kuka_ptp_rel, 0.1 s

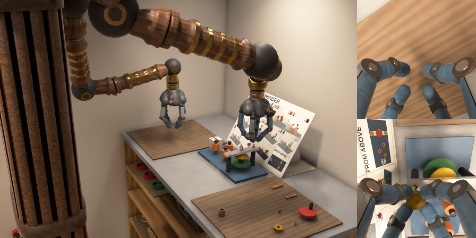R joints 15 71 -101 68 76 -73 -75, 742 4 149, -1 0 -100, -68 74 1, 23, tips 0 -22 177, 20 0 177, 0 21 177, -22 0 177. L joints 85 29 -89 105 30 -104 26, 551 393 107, 0 0 -100, -97 -25 0, 33, tips 0 26 178, 27 0 179, 0 -26 178, -27 0 179. Torso joints 604. Base. Camera -222 -1219 826, 41 83 -36, 89 -45 -1

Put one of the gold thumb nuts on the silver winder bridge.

R: PTP_REL {A1 0.00, A2 -0.01, A3 -0.19, A4 0.18, A5 -0.42, A6 0.18, A7 0.12}
R: GRIP(7.9)
R: SET_middle({middle_x 0.0, middle_y 1.0, middle_z 0.0})
